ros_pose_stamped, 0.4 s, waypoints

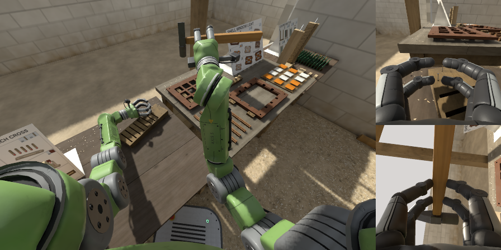R 604 10 1222, 99 13 5, 6 -13 -99, 19, tips 20 -15 146, 18 20 146, -18 15 144, -18 -17 147. L 691 310 814, 69 -71 -11, -72 -70 1, 12, tips 18 14 131, 18 -14 130, -18 -13 130, -18 13 131. Base. Head 6 53. Camera 108 9 1406, 60 6 -80, 10 -99 0
right_pose: {position: {x: 0.6037, y: 0.0096, z: 1.2223}, orientation: {x: -0.547, y: 0.420, z: -0.514, w: 0.509}}
right_gripper: {position: 0.0188}
right_thumb: {thumb_x: 0.0198, thumb_y: -0.0147, thumb_z: 0.1461}
right_index: {index_x: 0.0184, index_y: 0.0201, index_z: 0.1463}
right_middle: {middle_x: -0.0184, middle_y: 0.0145, middle_z: 0.1439}
right_ring: {ring_x: -0.0184, ring_y: -0.0169, ring_z: 0.1474}
left_pose: {position: {x: 0.6905, y: 0.3102, z: 0.8139}, orientation: {x: 0.687, y: -0.285, z: 0.614, w: 0.263}}
left_gripper: {position: 0.0121}
left_thumb: {thumb_x: 0.0184, thumb_y: 0.0141, thumb_z: 0.1306}
left_index: {index_x: 0.0184, index_y: -0.0140, index_z: 0.1305}
left_middle: {middle_x: -0.0184, middle_y: -0.0135, middle_z: 0.1304}
left_ring: {ring_x: -0.0184, ring_y: 0.0134, ring_z: 0.1306}
base: {forward: 0.0000, left: 0.0000, turn_left: 0.000}
head: {pan: 0.101, tilt: 0.920}

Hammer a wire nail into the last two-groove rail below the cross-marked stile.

right_pose: {position: {x: 0.6037, y: 0.0094, z: 1.2230}, orientation: {x: -0.546, y: 0.421, z: -0.514, w: 0.511}}
right_gripper: {position: 0.0037}
right_thumb: {thumb_x: 0.0192, thumb_y: 0.0156, thumb_z: 0.1297}
right_index: {index_x: 0.0164, index_y: -0.0249, index_z: 0.1163}
right_middle: {middle_x: -0.0204, middle_y: -0.0255, middle_z: 0.1189}
right_ring: {ring_x: -0.0204, ring_y: 0.0270, ring_z: 0.1164}
left_pose: {position: {x: 0.7027, y: 0.2973, z: 0.8029}, orientation: {x: 0.688, y: -0.281, z: 0.613, w: 0.268}}
left_gripper: {position: 0.0123}
left_index: {index_x: 0.0184, index_y: -0.0143, index_z: 0.1302}
left_middle: {middle_x: -0.0184, middle_y: -0.0137, middle_z: 0.1305}
left_ring: {ring_x: -0.0184, ring_y: 0.0137, ring_z: 0.1307}
base: {forward: -0.0001, left: 0.0000, turn_left: 0.000}
